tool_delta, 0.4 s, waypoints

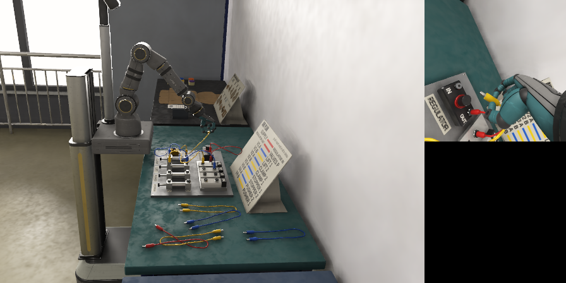R 21 685 1725, 7 97 -22, 95 0 31, 2, tips 15 28 90, 17 47 91, 6 38 53. Base. Camera 832, 2 39 92, 100 -6 0

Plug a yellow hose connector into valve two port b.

R415473503484472455499t501506498i500493496m500500500 B500500500
